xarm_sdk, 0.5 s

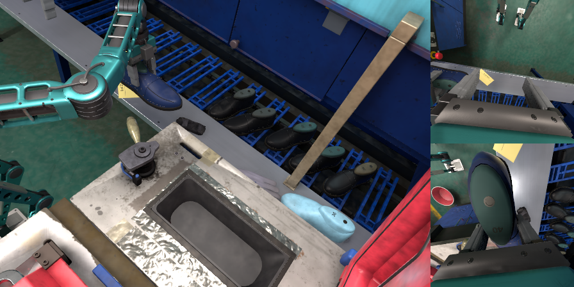R 544 -309 199, 0 -20 -98, 100 0 0, 60. L 407 -47 353, 0 0 -100, 0 100 0, 94. Camera 24 -863 860, 57 27 -78, 61 -77 18
right.set_servo_cartesian([544.0, -308.8, 199.1, -180.0, 11.7, 90.0])
right.set_gripper_position(545)
left.set_servo_cartesian([407.4, -47.3, 352.6, -180.0, 0.1, 180.0])
left.set_gripper_position(850)

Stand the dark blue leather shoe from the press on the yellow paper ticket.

right.set_servo_cartesian([569.7, -191.7, 174.4, -180.1, 11.7, 90.1])
right.set_gripper_position(473)
left.set_servo_cartesian([407.1, -47.1, 352.8, -179.9, 0.1, 180.0])
